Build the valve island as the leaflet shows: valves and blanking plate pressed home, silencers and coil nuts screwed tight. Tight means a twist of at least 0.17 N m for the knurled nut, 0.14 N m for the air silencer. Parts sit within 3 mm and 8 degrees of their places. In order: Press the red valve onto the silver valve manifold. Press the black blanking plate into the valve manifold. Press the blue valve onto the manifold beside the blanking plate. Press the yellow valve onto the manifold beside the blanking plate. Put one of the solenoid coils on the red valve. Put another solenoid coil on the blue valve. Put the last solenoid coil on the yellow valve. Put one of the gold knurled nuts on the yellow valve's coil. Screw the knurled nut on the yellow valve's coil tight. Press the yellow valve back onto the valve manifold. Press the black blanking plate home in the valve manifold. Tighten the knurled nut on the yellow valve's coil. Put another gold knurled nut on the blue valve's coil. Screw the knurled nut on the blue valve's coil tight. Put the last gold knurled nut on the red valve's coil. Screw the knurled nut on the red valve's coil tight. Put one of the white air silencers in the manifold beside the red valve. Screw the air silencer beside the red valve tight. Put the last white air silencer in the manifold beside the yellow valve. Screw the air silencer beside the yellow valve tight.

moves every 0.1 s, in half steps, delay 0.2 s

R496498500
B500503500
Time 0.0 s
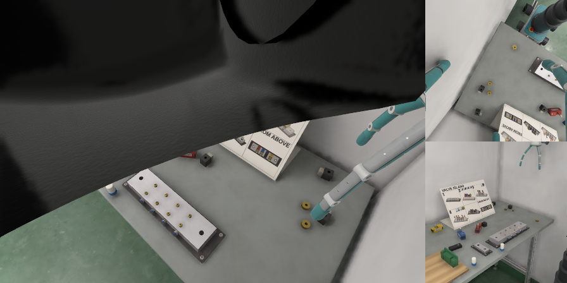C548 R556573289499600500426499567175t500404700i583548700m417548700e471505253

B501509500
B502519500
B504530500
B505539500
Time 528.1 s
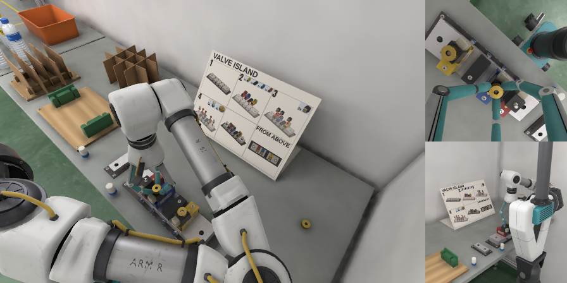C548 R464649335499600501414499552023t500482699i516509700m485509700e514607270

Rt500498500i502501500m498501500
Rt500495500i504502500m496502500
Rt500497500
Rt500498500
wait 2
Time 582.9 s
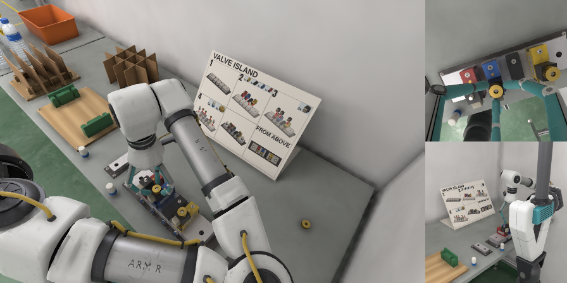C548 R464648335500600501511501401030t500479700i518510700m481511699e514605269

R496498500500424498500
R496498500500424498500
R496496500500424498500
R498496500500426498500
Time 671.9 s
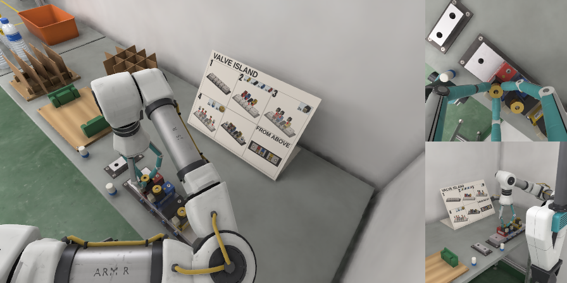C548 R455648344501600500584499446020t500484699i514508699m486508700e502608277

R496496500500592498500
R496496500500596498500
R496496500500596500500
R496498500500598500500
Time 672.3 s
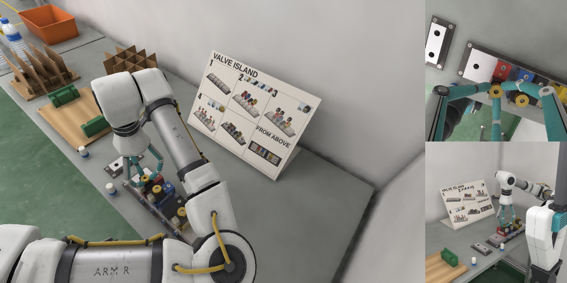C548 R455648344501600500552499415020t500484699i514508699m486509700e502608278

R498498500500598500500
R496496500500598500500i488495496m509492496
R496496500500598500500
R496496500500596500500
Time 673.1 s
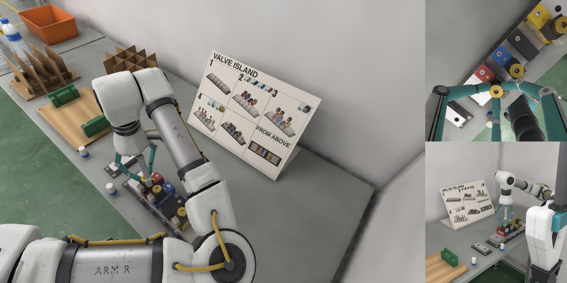C548 R455648343500600499440499420020t500484699i514508700m486508699e502608278

R496496500500598500500
R496496500500598500500
R496496500500596500500
R496496500500596500500
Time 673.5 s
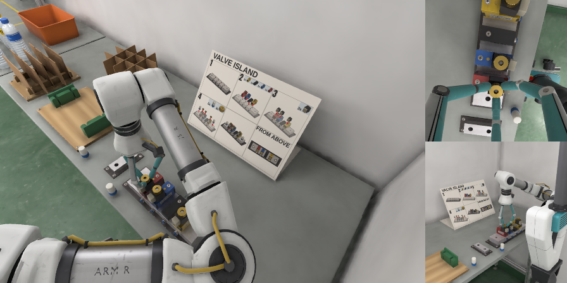C548 R454648343499600499405499468020t500484699i514508700m486508699e502609278

R496496500500596500500
R498496500500598500500
R498496500500580500500
R496496500500548498500
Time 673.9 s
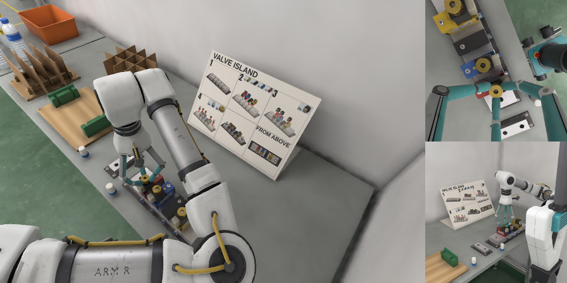C548 R454648343499600500404499527020t500483699i514508700m486508699e502609277

hold
R496496500
hold
hold
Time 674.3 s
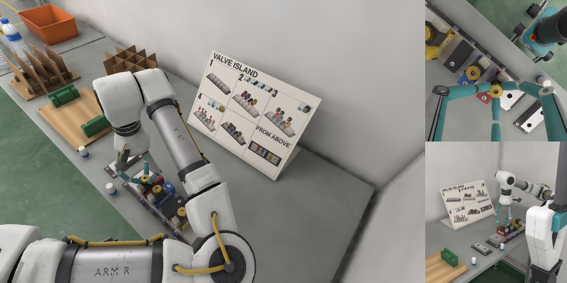C548 R454648343500600500415500553020t500483699i514508700m486508699e502609278

R496498500t500504499i494498498m505497498
Rt500499500i500499500m501500500
Ri501500500m499500500
Rt500499500i501501500m499501500
Rt500498500i502502500m498501500
Rt500497500i502502500m498501500
Rt500496500i504502500m496502500
Ri503502500
Rt500499500
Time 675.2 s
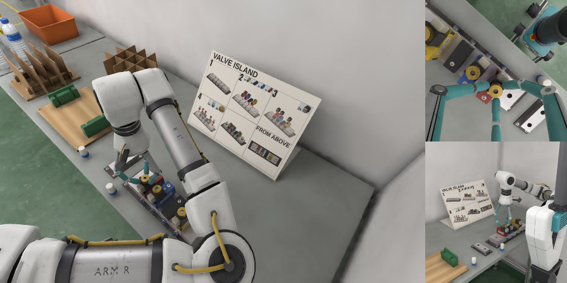C548 R454648343500600500415500553029t500478699i518510700m482510700e502609278

hold
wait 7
R498498500500486500500
R498498500500462500500
R498498500500440500500
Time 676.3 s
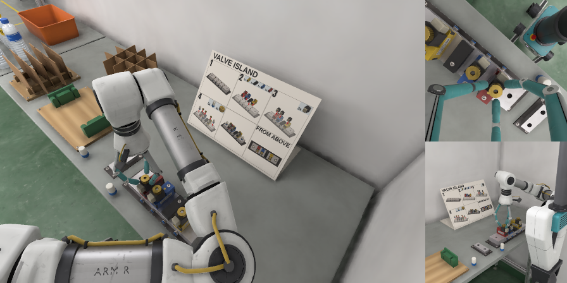C548 R454648343500600500415500552033t500477700i520511700m480511700e502609278

R496498498500428500500
R496496498500426498500
R496496498500424498500
R498498500500424498500
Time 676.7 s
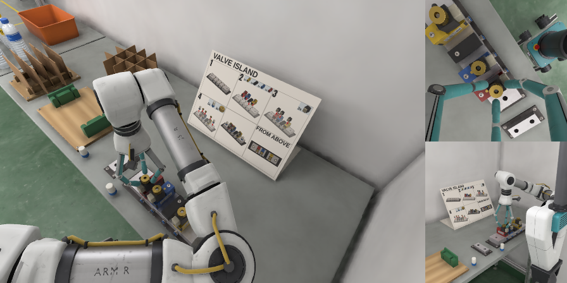C548 R454648343499600500402499519033t500477700i520511700m480511700e502609277

R498498500500424500500
R498498500500426500500
R496498500500426500500
R496498500500426500500
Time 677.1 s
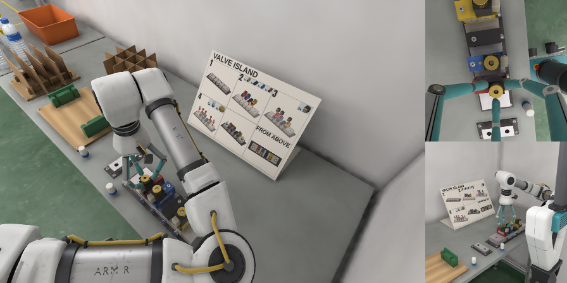C548 R455648343500600500404500473033t500477700i520511700m480511700e502609278

R496498500500424500500
R496498500500424500500
R496498500500424498500
R496498500500426498500
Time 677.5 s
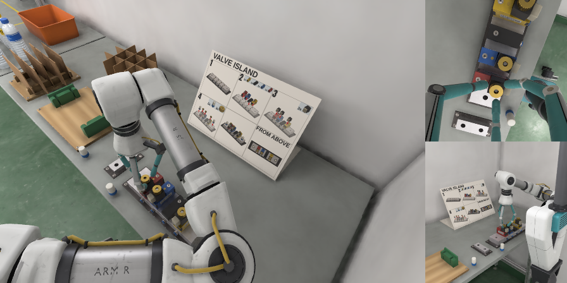C548 R455648343500600500426500433033t500477700i520511700m480511700e502609278

R498498498500426498500
R498498498500426500500
R498498498500424500500
R496496500500424500500
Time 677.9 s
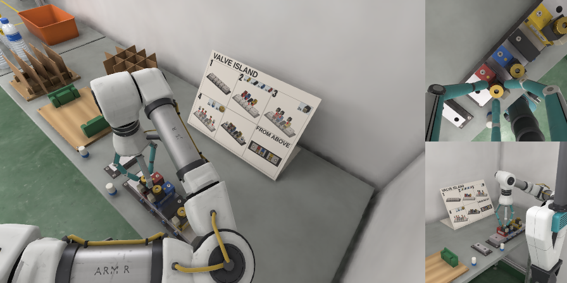C548 R455648343501600500464500407033t500477700i520511700m480511700e502609278

R496496500500424500500
R496498500500424500500
R498498500500426500500
R498498500500426500500
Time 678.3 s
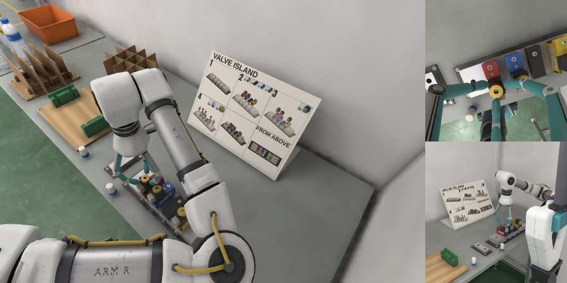C548 R455648343501600500510500400033t500477700i520511700m480511700e502609277

R498498500500426500500
R496498500500424498500
R496498500500424498500
R496498500500424500500
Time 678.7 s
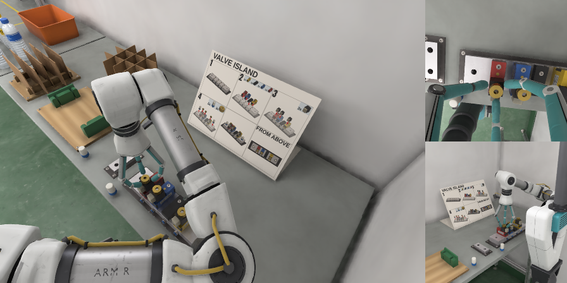C548 R455648344501600500553500415033t500477700i520511700m480511700e502609277

R496498500500438500500
R498498500500464500500
hold
hold
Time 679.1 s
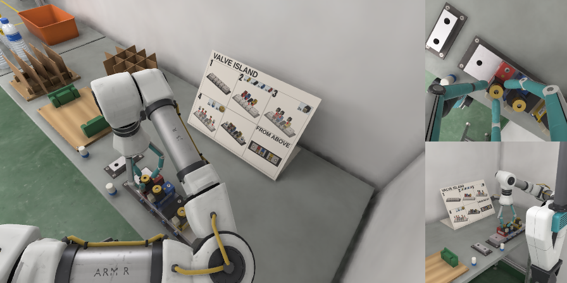C548 R455648344501600501583500445033t500477700i520511700m480511700e502609277

hold
R496498498
hold
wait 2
Rt500503500i497498500m503498500
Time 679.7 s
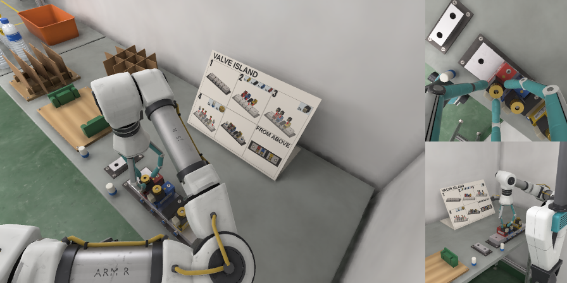C548 R454648344501600501585500447033t500477700i520511700m480511700e502609277

Rt500505500i495497500m505497500
Rt500505500i495497500
Rt500505500i495497500m505497500
Rt500505500i495497500m505497500
Rt500502499i496498498m503498498
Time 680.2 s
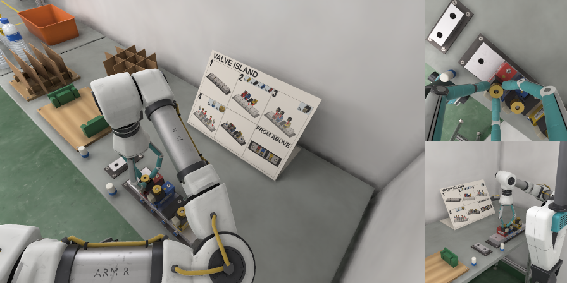C548 R455648344501600501585500447022t500483700i516509700m485509700e502609277

Rt500506497i491495496m508495496
Rt500508497i488494495m511494495
hold
Ri489494496
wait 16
R496496500500518500500
R496496500500550500500
R496496500500578500500
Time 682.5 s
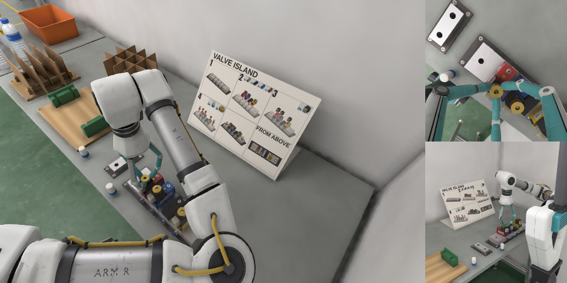C548 R455648344501600501585500447020t500484699i514508699m486508699e502609277

R496496500500592500500
R496496500500596500500
R496496500500596500500
R496496500500598500500
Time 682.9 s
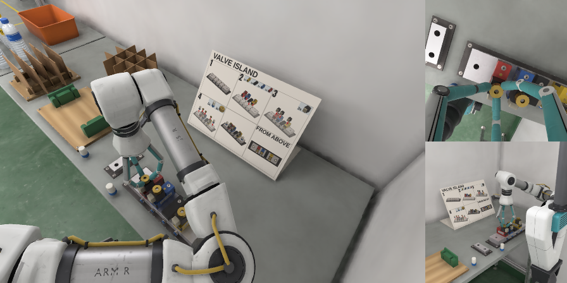C548 R455648344501600500552500415020t500484699i515508700m486509699e502609278

R496496500500598500500
R496496500500598500500
R498496500500596500500i488495496m509492497
R498496500500596500500
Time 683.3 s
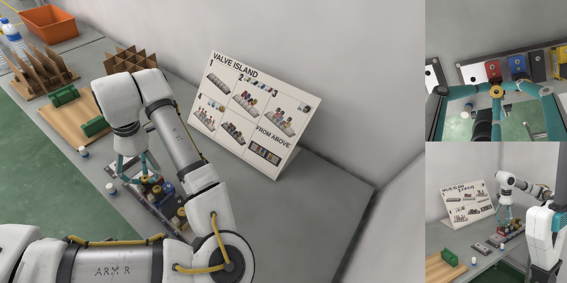C548 R455648344501600500495500400020t500484699i515508700m486509699e502610278

R496496500500596500500t500506498i489496497m508493497
R496496500500598500500
R496496500500598500500
R498496500500598500500t500507498i489495496
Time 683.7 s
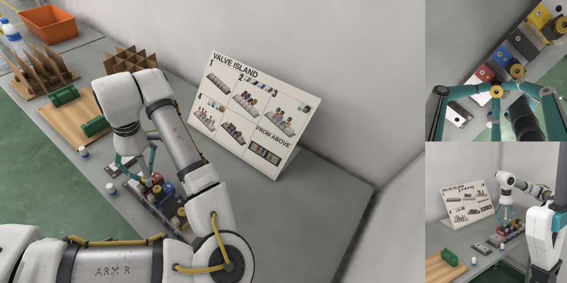C548 R455648343500600500440500420020t500484699i515508700m486508699e502610278

R498496500500596500500
R496496500500596500500m510494496
R496496500500598500500
R496496500500598500500
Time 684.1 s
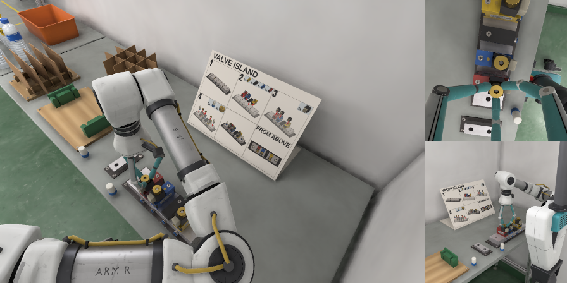C548 R455648343500600500405500468020t500484699i514508700m486508700e502610278

R498496500500598500500t500508498i488495496
R498496500500596500500
R496496500500578500500
R496496500500548500500
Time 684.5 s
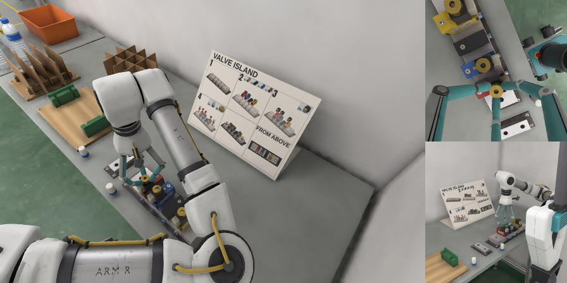C548 R454648343499600500404499527020t500484699i515508700m486508699e502610278

hold
hold
hold
Rt500506498i491496497m507495497e498510496
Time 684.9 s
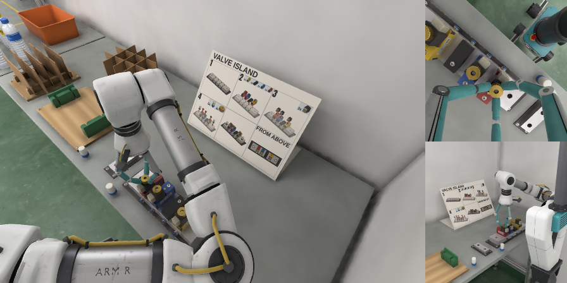C548 R454648343499600500415499553020t500484699i515508700m486508699e502610278

Rt500502499i497499499m503498499
Rt500499500i501500500m499500500
Rt500499500i501501500m499501500
Rt500498500i501501500m498501500
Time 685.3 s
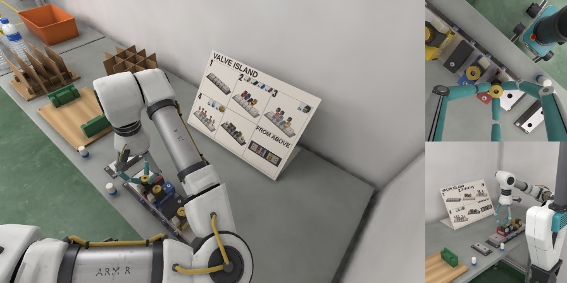C548 R454648343499600500415499553021t500483699i515508700m486508699e501612279

Rt500498500i502501500m498501500
Rt500496500i504503500m496502500
Rm497502500
hold
hold
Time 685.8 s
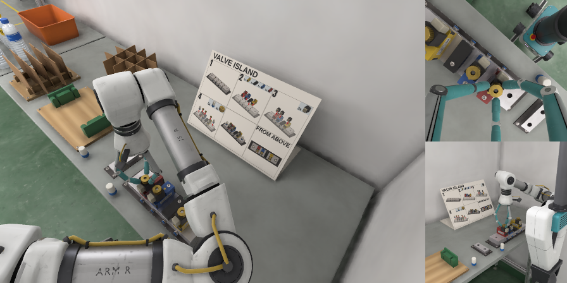C548 R454648343499600500415499553030t500479699i519510700m482510700e501612279

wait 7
Re503488488
Re508466479
Re512446473
Re511436471
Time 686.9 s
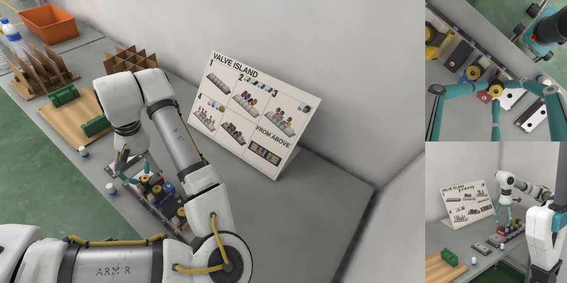C548 R454648343499600500415500553033t500477699i520512700m481511700e502609278

Re507434471
Re505436471
Re504436474
Re502446476
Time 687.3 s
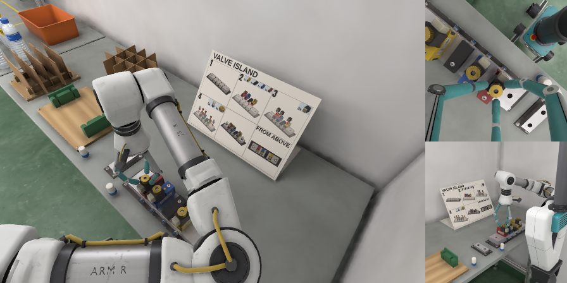C548 R454648343500600500415500553033t500477699i520512700m481511700e503598274

hold
hold
hold
hold
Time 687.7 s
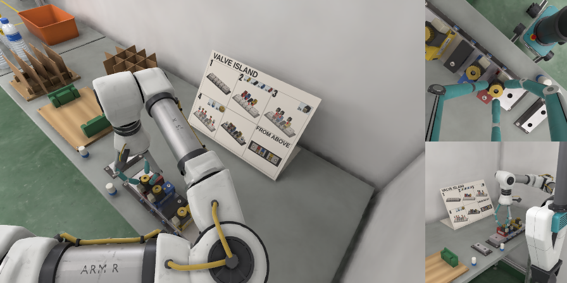C548 R454648343499600500415500553033t500477699i520512700m481511700e504591272

Rt500504500i496498500m504498500
Rt500505500i495497500m505497500
Rt500505500i495497500
Rt500505500i495497500m505497500
